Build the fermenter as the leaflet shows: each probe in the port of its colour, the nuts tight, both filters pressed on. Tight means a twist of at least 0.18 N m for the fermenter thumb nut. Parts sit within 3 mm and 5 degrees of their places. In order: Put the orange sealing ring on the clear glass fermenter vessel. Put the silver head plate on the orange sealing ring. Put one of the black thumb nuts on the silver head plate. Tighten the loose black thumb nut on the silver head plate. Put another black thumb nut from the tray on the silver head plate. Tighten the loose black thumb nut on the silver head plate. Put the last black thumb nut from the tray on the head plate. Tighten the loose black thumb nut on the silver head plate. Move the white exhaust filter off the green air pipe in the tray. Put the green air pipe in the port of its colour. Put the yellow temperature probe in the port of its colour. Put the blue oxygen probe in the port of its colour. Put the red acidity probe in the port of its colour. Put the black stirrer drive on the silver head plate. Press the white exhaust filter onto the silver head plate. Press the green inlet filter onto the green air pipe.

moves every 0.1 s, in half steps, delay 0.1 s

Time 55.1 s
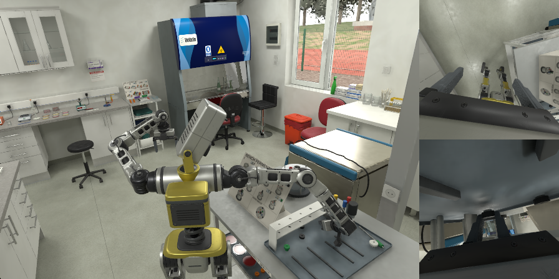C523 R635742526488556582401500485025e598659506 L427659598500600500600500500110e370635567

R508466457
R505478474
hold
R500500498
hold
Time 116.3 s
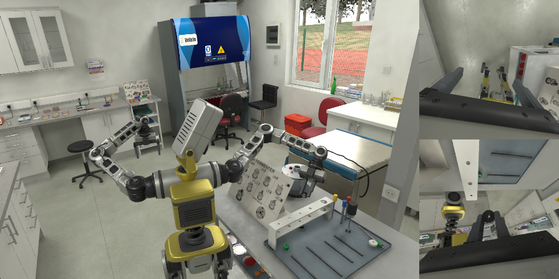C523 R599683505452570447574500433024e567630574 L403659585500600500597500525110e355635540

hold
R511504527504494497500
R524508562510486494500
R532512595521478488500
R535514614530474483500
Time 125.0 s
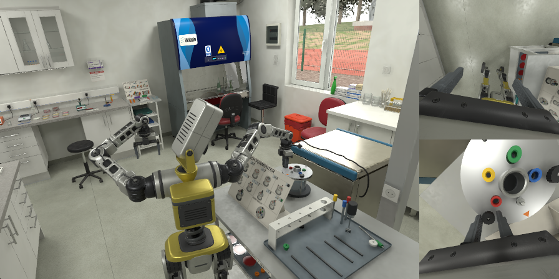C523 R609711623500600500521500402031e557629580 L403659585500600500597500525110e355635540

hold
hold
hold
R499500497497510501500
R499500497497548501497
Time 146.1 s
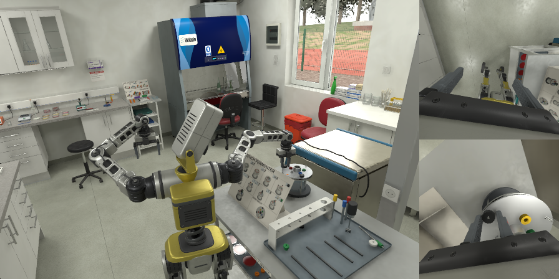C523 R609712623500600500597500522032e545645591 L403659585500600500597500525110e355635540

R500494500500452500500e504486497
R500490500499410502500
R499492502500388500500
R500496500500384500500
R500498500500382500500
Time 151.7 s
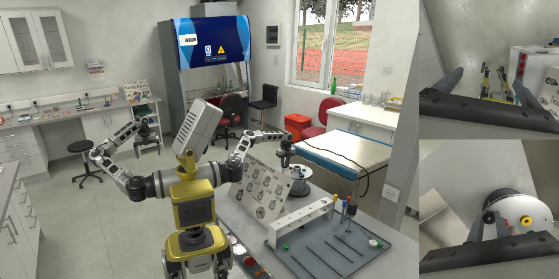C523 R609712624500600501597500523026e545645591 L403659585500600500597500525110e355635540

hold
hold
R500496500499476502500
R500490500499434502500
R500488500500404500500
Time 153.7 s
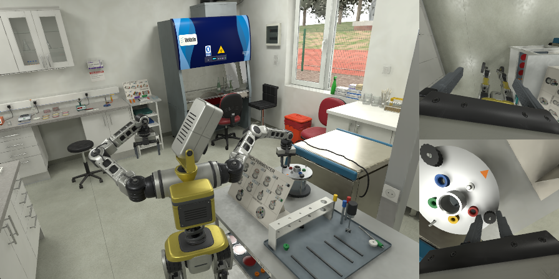C523 R609711622501600500402501483032e551634586 L403659584500600500597500525110e355635540

R502510505502488501491
hold
hold
hold
R500498500498528499497
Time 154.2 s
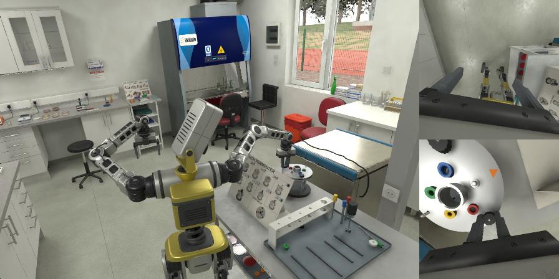C523 R609712623500600500403500477025e551634586 L403659585500600500597500525110e355635540

R500498500498574499500
R500498500500608500500
R502498501500620500500
R502498501500620500500
R503498499501620498500
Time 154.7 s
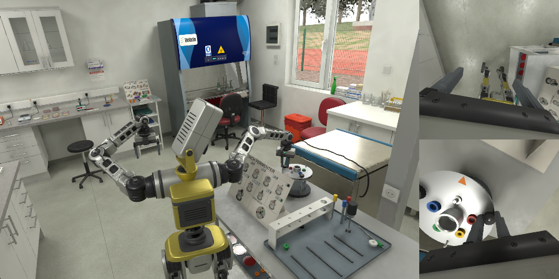C523 R609712623499600500421500561025e549638588 L403659585500600500597500525110e355635540

R503498499501622498500
R503498499500622500500
R503500499500622500500
R503500499498622499500
R501500498498596499500
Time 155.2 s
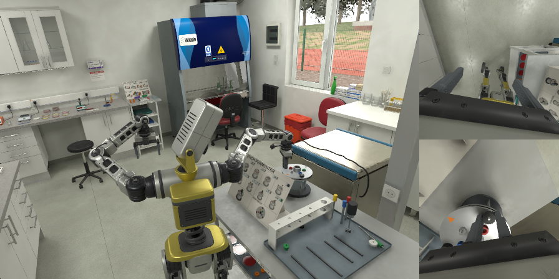C523 R609712624500600500518500598027e547642590 L403659585500600500597500525110e355635540

R501500498500548500500
R498500499500514500490
R498500499500502500490
R500500500500500500490
hold
R500500500500510500500
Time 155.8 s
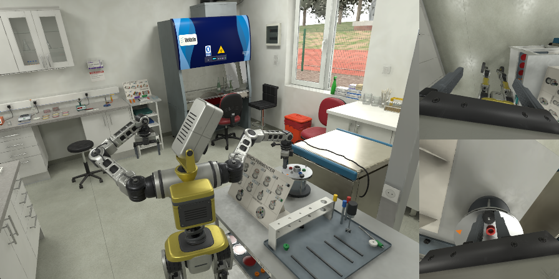C523 R609712623500600500539500592024e547643590 L403659585500600500597500525110e355635540

R498500499500530500500
R498500499500546500500
R498500499500550500500
R501500498499542502500
R501500498499530502500
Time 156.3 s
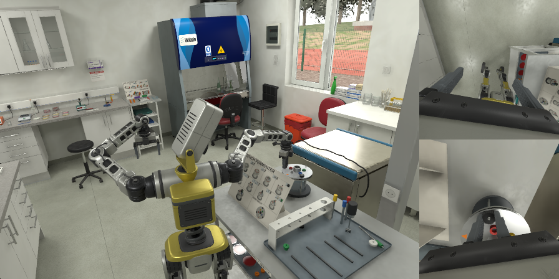C523 R609712623500600500565500576024e546644591 L403659585500600500597500525110e355635540

R501500498500518500500
R498500499500510500500
hold
hold
R500500500500514500500
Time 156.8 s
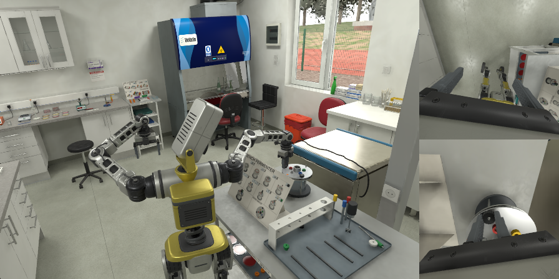C523 R609712623500600500573500569024e546644591 L403659585500600500597500525110e355635540

R500500500500524500500
R500500500500524500500
R500500500500518500500
R500500500500512500500
hold
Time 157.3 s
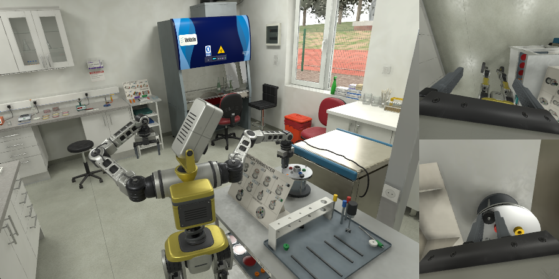C523 R609712623500600500582500558024e546644591 L403659585500600500597500525110e355635540

hold
R500500500500504500514
R500500500500504500508
hold
hold
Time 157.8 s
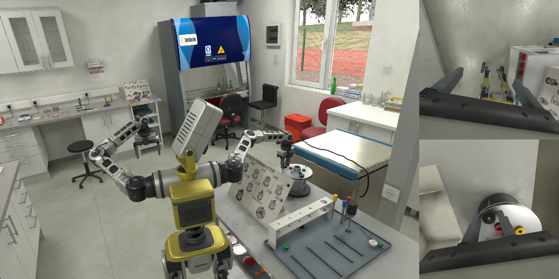C523 R609712623500600500583500556032e546644591 L403659585500600500597500525110e355635540

hold
hold
R500478500
R500454500
R498438499e499462493
R498434499
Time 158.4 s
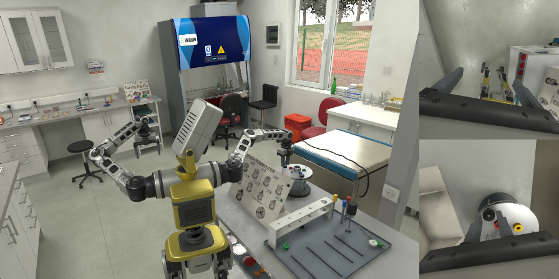C523 R609706623500600500583500556032e546640590 L403659585500600500597500525110e355635540

R498440499
R500452500
R500474500
R500490500
hold
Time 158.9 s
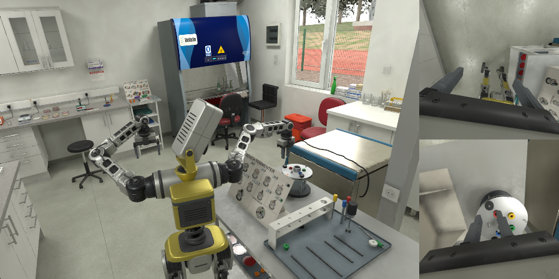C523 R609694623500600500583500556032e545635589 L403659585500600500597500525110e355635540

hold
B500500499
B500500491
B500500477
R503502497 L502500501 B500500460
B500500446
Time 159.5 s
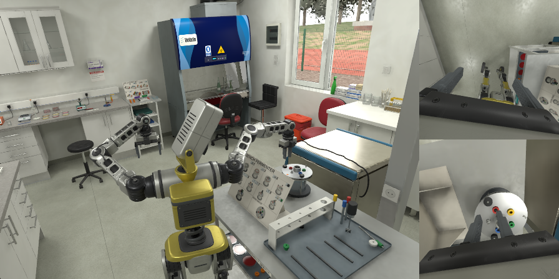C523 R614694617500600500585500552032e551635584 L407659588500600500598500520110e358635547

R503502497 L504500501 B500500436
B500500431
R501500498 B500500430
B500500433
B500500441
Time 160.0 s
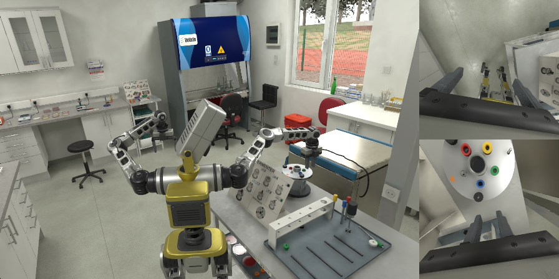C523 R639694578500600500595500530032e570635561 L431659600500600500600500496110e374635573

B500500453
R498498504 L498500500 B500500468
B500500485
R498500506 L496500500
R498500504
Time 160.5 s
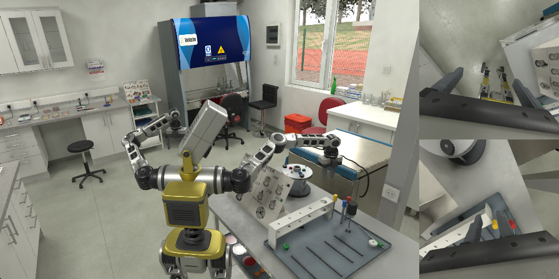C523 R648694556500600500598500518032e576635550 L444659603500600500599500484110e382635582

hold
hold
R499500482496482500500
R495502462492462498505
R492504450490448498500
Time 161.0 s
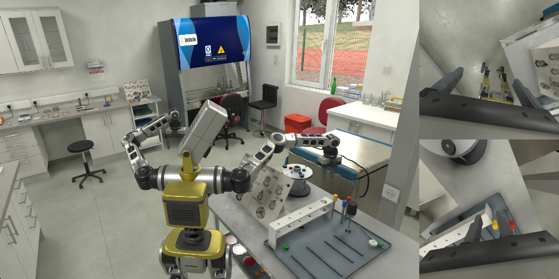C523 R647694554500600498596500527032e575634551 L444659603500600500599500484110e382635582

R488506444488438496500
R484508445490432494497
R482510449492432494500
R482514451496432492500
R484518449498432490500
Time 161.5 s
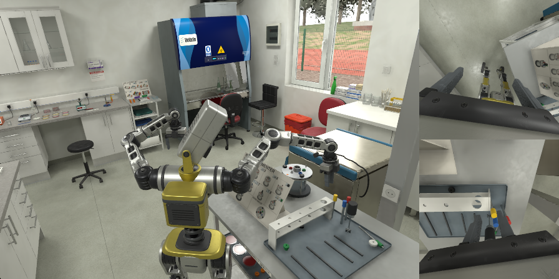C523 R644696540508599493566500575034e568627554 L444659603500600500599500484110e382635582

R486520452500432488500e487450482
R487522456504434486500
R487524458507434482504
R485526456509434480500
R485526458511434480500
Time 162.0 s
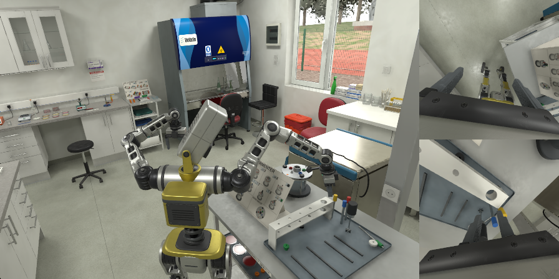C523 R640702528523597506511491599038e568612543 L444659603500600500599500484110e382635582

R485526460513436480500
R487526462515436478500
R487526462517436479500e544486379
R487528464519436479503e545516417
R487530466519436477500e548538451
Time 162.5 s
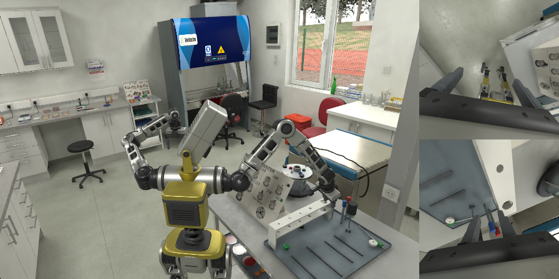C523 R636709517529589535453482586040e579605513 L444659603500600500599500484110e382635582

R487530468521438477496e551556470
R487528466523438477500e553570480
R487528468523438479500e553582480
R487528472523438479500e549584472
R485528476523438481500e541582457
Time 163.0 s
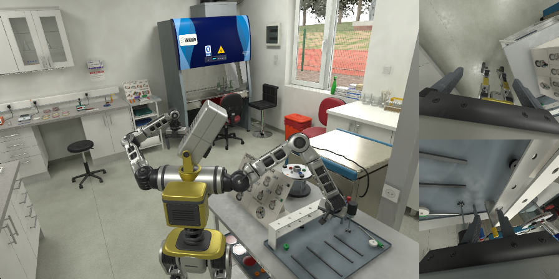C523 R633717508517574565411483542037e592624506 L444659603500600500599500484110e382635582

R481530475523438483500
R479532479522438487504
R479534483522436489500
R474536491520436491500
R466538503520438493500
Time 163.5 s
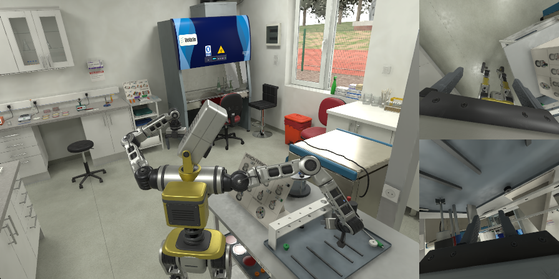C523 R627726503482558579402493483041e598645493 L444659603500600500599500484110e382635582

R451546528520452497500
R438554550520468501500
R440548556516484503503
R452536549510496502500
R473518529504500502495
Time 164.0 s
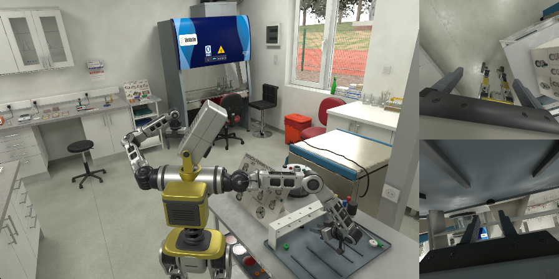C523 R614738513457545578412500452044e599655489 L444659603500600500599500484110e382635582

hold
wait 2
R500500500
hold
hold
R491510520
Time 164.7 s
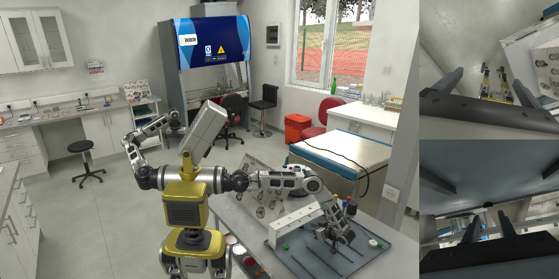C523 R611739515457544579412500452039e599655489 L444659603500600500599500484110e382635582

R481522537502500500500
R477524545
R479522541
R485516534
R487512522
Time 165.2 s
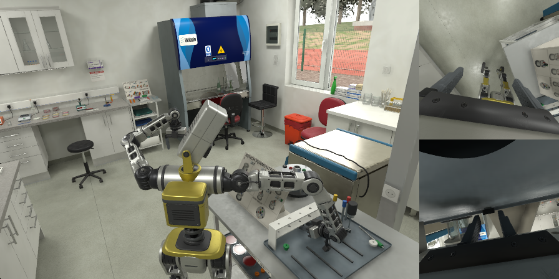C523 R607744525457543579412500452039e599656489 L444659603500600500599500484110e382635582

R494506512
R498502504
hold
R500500498500500500461
hold
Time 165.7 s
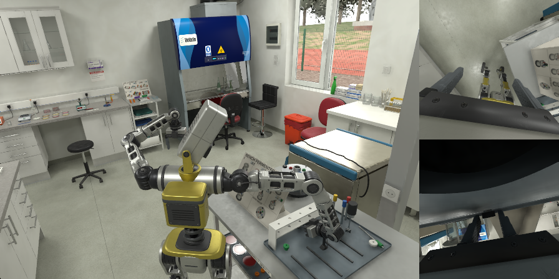C523 R606745527457543579412500452028e599656489 L444659603500600500599500484110e382635582

R500500500
hold
R500498500
R502494496
R506488488
R515480472e502490510 Le500500500
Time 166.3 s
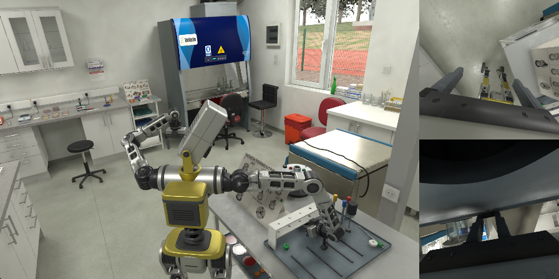C523 R606744526457543579412500452026e599655489 L444659603500600500599500484110e382635582

R523474461
R523472455
R521472461
R513484476
R504494492
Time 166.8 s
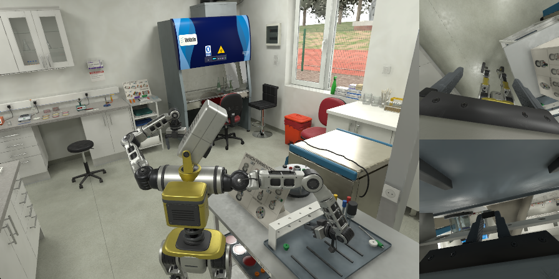C523 R611738516457544579412500452026e599654490 L444659603500600500599500484110e382635582

hold
hold
R519488477498510500500
R541470455496524500500
R561446456492542502500
R571428472490556504500
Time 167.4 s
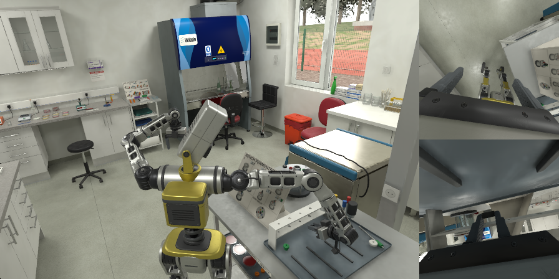C523 R617733510467545583407499463026e599651492 L444659603500600500599500484110e382635582

R566420500490564508500
R555422526490566512500
R547424544488566514500
R538424553485564516500
R530426561483564517500
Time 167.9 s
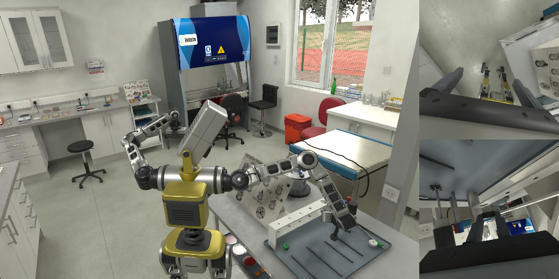C523 R633713514513554583403489522026e594628510 L444659603500600500599500484110e382635582

R524428567483562519500
R520430571481562519500
R516432575479562519500
R512434576479564517500
R508438574480562515500
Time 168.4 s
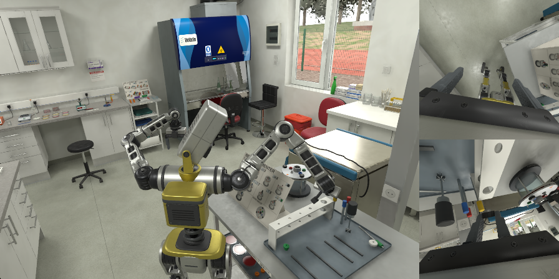C523 R638694532543571555434483573026e567607538 L444659603500600500599500484110e382635582

R504448568482558511500e387488578
R504454560486552510500e406500559
R504454554488550508500
R500456554488550506500e428560576
R496458556490550506500e437590582
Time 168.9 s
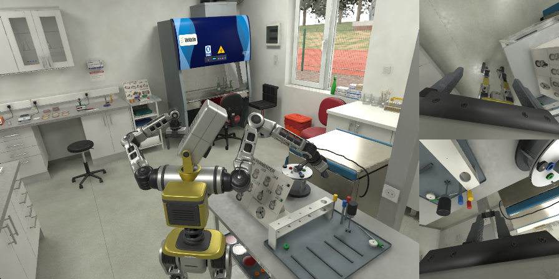C523 R639681549554582519479492597026e542612558 L444659603500600500599500484110e382635582

R492458562492554506500e454614577
R486454568492560504500e472610557
R480454569494560500500
R478458559496554498500
R485468540498538498500
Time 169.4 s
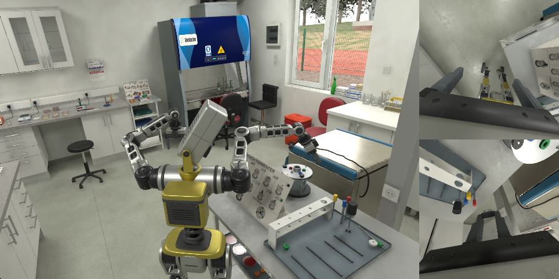C523 R636669566553583484528500596026e535635571 L444659604500600500599500484110e382635582

hold
R500498502502504500500
R500500500
hold
E508500
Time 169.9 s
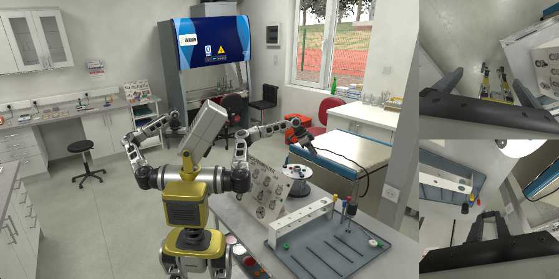C523 R634666569551583478540500592026e536636571 L444659603500600500599500484110e382635582

E532501
E565503
E593504
E603504
E592504
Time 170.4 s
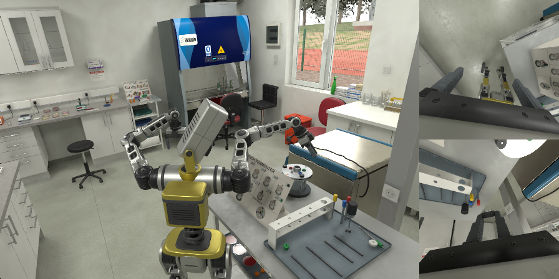C523 R634666570551583478540500592026e536636571 L444659603500600500599500484110e382635582

E562503
hold
hold
hold
hold
